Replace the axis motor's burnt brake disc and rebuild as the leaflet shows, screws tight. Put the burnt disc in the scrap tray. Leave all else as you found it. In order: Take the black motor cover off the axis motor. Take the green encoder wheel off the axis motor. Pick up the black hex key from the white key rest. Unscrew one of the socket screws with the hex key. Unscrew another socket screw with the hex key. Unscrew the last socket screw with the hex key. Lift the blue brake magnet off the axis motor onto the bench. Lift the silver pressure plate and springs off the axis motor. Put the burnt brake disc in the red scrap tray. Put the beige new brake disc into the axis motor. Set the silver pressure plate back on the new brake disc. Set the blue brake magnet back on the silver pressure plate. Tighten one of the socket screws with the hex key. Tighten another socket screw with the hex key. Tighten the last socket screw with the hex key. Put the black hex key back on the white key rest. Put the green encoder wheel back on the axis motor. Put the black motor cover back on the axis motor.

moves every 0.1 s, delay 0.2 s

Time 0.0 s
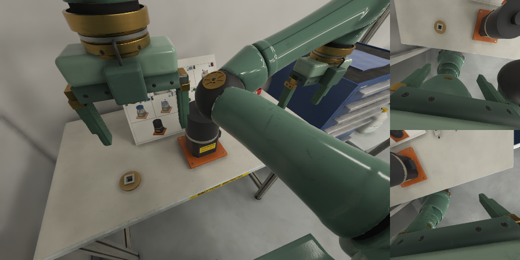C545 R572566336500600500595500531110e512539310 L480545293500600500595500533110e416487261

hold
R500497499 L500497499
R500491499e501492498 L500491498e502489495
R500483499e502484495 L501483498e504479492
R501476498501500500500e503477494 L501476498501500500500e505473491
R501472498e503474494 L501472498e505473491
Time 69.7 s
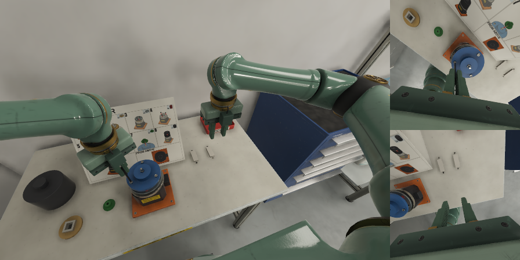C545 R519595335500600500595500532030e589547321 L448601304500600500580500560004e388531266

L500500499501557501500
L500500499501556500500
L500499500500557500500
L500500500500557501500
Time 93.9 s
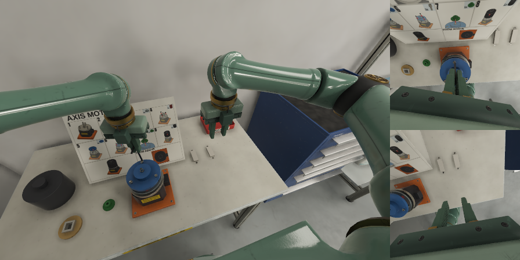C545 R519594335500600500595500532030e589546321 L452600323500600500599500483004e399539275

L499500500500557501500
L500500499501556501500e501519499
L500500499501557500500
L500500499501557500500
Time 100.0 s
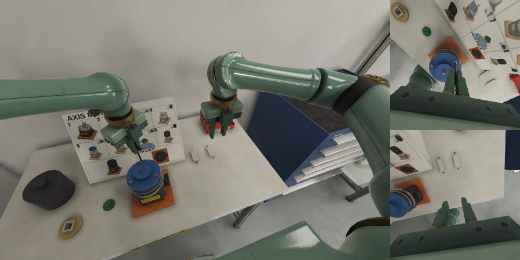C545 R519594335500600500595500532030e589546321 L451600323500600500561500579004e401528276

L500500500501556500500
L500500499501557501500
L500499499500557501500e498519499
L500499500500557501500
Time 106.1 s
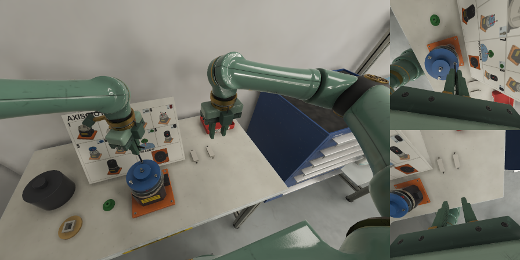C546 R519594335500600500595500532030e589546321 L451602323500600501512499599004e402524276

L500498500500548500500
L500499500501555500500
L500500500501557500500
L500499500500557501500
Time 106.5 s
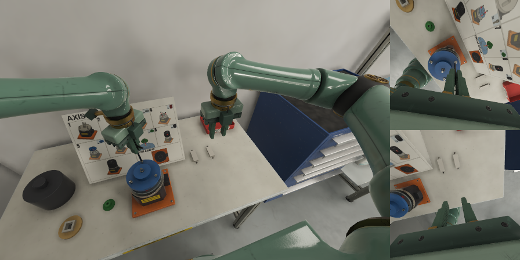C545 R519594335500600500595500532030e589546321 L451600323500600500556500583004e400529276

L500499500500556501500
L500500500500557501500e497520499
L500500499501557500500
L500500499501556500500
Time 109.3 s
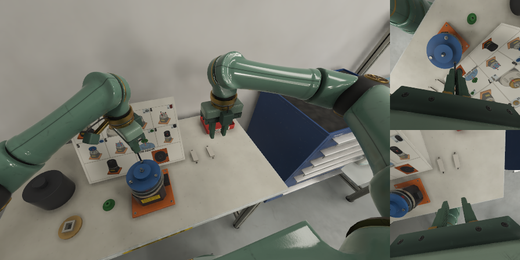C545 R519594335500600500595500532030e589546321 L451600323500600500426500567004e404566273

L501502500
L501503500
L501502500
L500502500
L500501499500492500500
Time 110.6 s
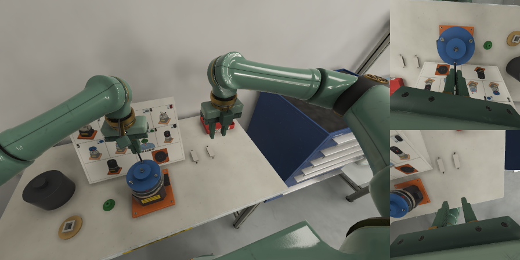C545 R519594335500600500595500532030e589546321 L451602324499600500406500466004e401558274

L501499499499444499500
L501499499499443499500e498489501
L501499499500443499500
L502499499500444499500
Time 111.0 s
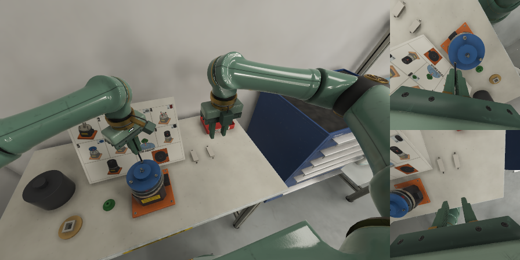C545 R519594335500600500595500532030e589546321 L451602324499600500461500408004e399551275

L501499499500443499500
L501499499500443499500
L501499499500444499500
L501499499499443499500
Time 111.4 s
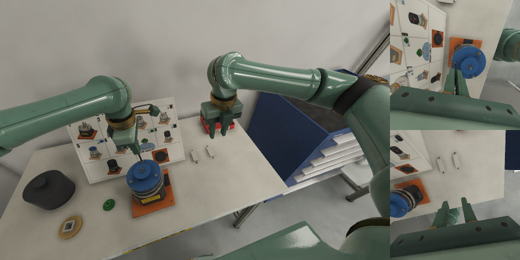C545 R519594335500600500595500532030e589546321 L451602324499600501541501409004e398545275

L501499499499443499500
L501499499499443499500
L501499499499444499500
L501499499499443499500
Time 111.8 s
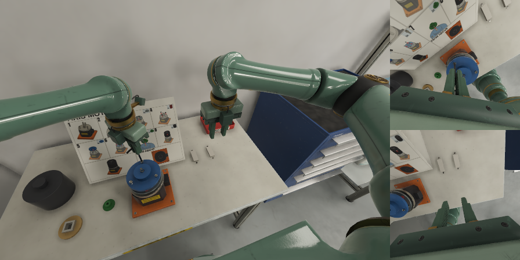C545 R519594335500600500595500532030e589546321 L452602324499600501595501467004e399538276

L501499498500443499500
L501499498500443499500
L501499498499444499500e502489500
L501499499499444498500
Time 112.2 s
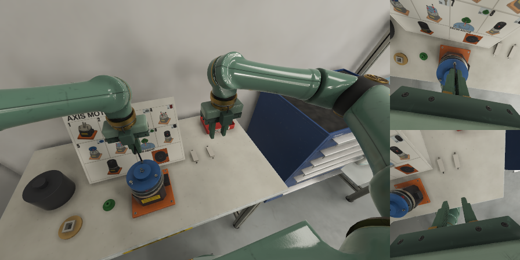C545 R519594335500600500595500532030e589546321 L451602324499600501588500547004e400531276

L501500499500443499500
L501499499500452499500
L501496499500473500500
L500494499
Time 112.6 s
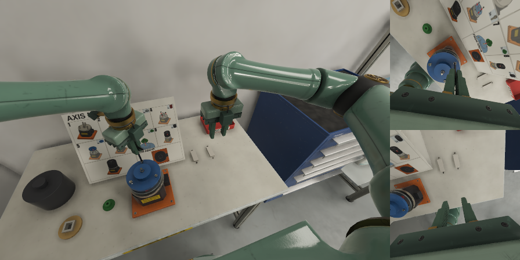C545 R519594335500600500595500532030e589546321 L452602324500600501527500596004e402525276

L500494499500511500500
L500496499500534500500
L500498500500551500500
L500499500500556500500
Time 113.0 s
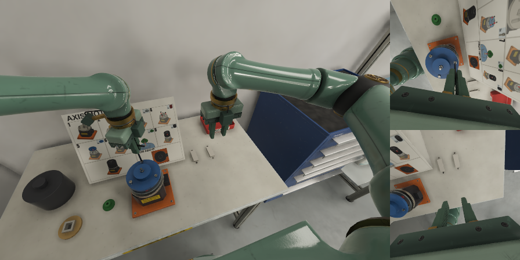C545 R519594335500600500595500532030e589546321 L452600324500600500524500597004e401525276

L500500500500557500500
L500500499500557501500
L499500500501557501500
L499499500501557500500
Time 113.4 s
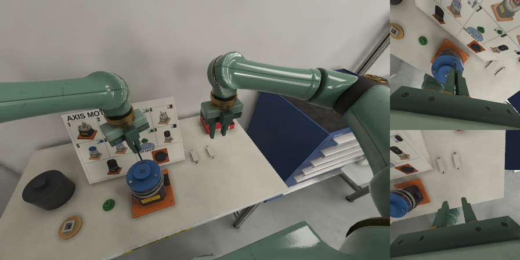C545 R519594335500600500595500532030e589546321 L452600323501600500581500559004e400531276

L500499499500556500500
L500500499500556501500
L500500500501557501500
L500500500501557501500
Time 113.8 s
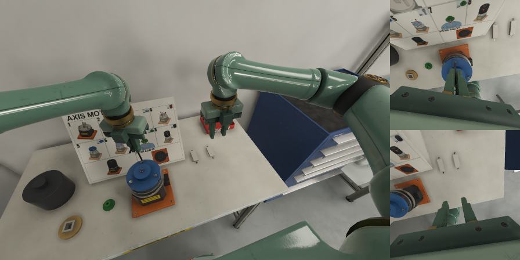C545 R519594335500600500595500532030e589546321 L452600323501600500596499471004e398539275

L500499500500557501500
L500500499500556500500e501518499
L501500499500557500500
L500500499501557500500
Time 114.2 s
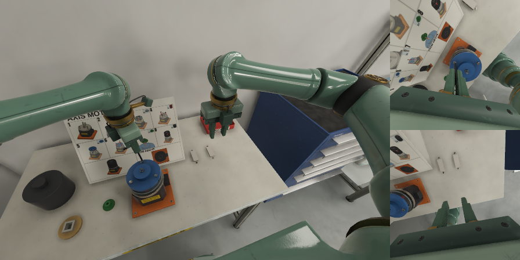C545 R519594335500600500595500532030e589546321 L452600324500600500544500410004e399545275

L500499500501557501500
L500499500501557501500
L500500500501557501500e504518499
L500500500501557500500
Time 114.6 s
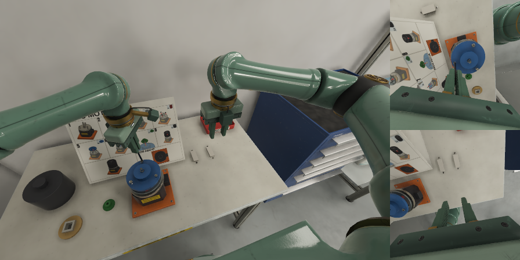C545 R519594335500600500595500532030e589546321 L451600323500600500475500403004e399550275

L500500499500556500500
L500500499500556501500
L500500500501557501500e507518498
L500499500501557500500
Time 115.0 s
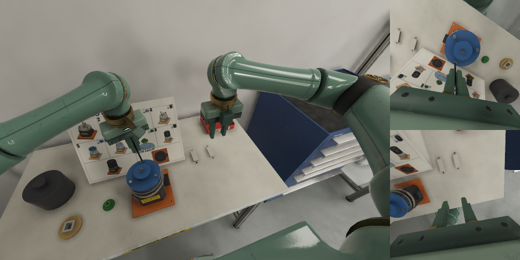C545 R519594335500600500595500532030e589546321 L452600323500600500408500462004e401558274

L500500499501557500500
L500500499501556501500
L500500500500545501500
L500499500500523500500
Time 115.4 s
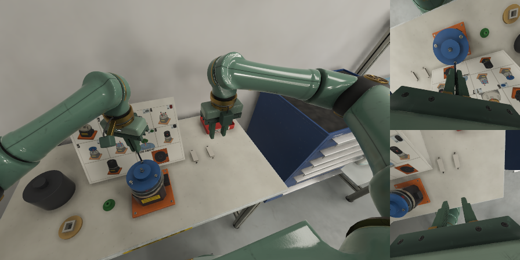C545 R519594335500600500595500532030e589547321 L451600323500600500409500542004e404566273

hold
hold
hold
L500500500
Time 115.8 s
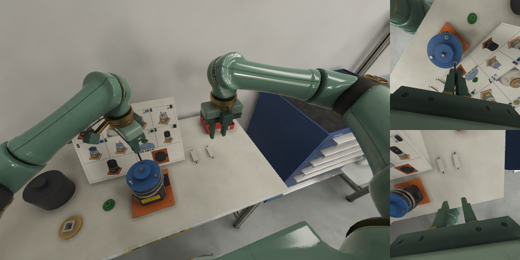C545 R519594335500600500595500532030e589547321 L451600324500600500426500567004e405567273

L500502501
L501503501
L501503500
L500502499
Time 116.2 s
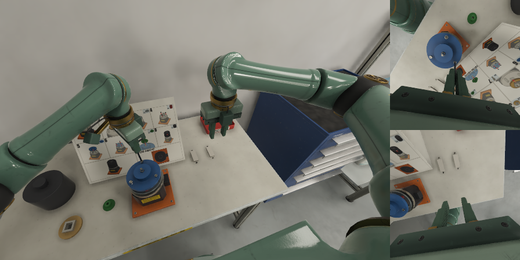C545 R519594335500600500595500532030e589547321 L451601324500600500426500567004e405567273

L500502499
L500501499500488500500
L500501500500468500500
L500500500500452500500
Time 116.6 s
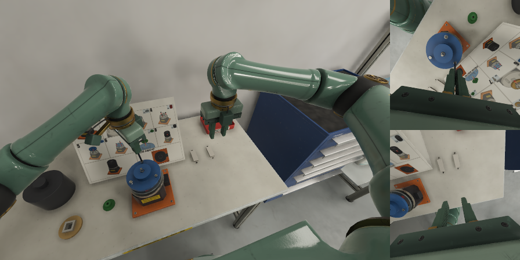C545 R519594335500600500595500532030e589547321 L452602324500600500422500563004e405568273

L500499499500447500500
L500499499500446500500e494487502
L500499499499446499500
L500499499499446499500
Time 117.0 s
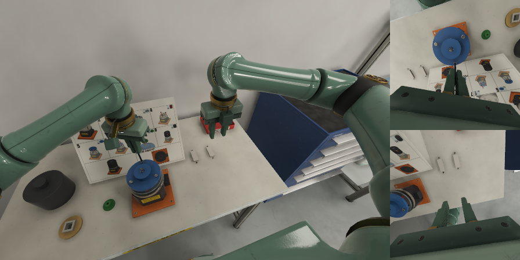C545 R519594335500600500595500532030e589547321 L451602324500600501400500506004e402563273

L501499498499447499500
L501499498500446500500
L502499498499446499500
L501499499499446499500e498488501
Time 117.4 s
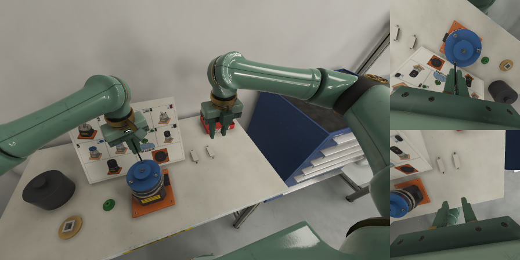C545 R519594335500600500595500532030e589546321 L451602324499600501432500427004e400555274

L501499499499446499500
L501499499500446499500
L501499499500446499500
L501499499500446499500
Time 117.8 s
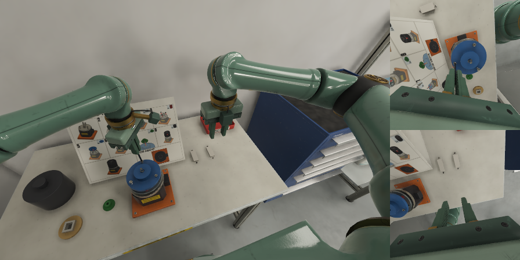C545 R519594335500600500595500532030e589546321 L451602324499600500493500400004e399551275

L501499500499446499500
L501499500499447499500
L501499499499446499500
L501499499500446499500
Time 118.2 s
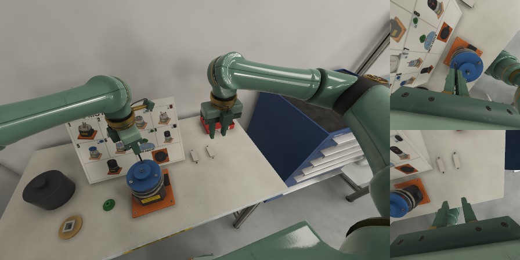C545 R519594335500600500595500532030e589546321 L451602324500600500572500431004e399543275

L501499499500446499500e501489501
L501499499499446499500
L501499499499447499500
L501500499500447499500
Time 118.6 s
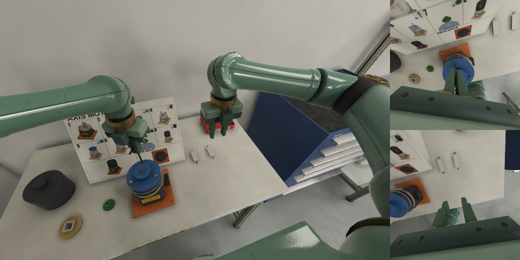C545 R519594335500600500595500532030e589546321 L451602324500600500600500502004e399537276

L501500498500446499500
L501498498499457499500
L501496499499478499500
L501493499
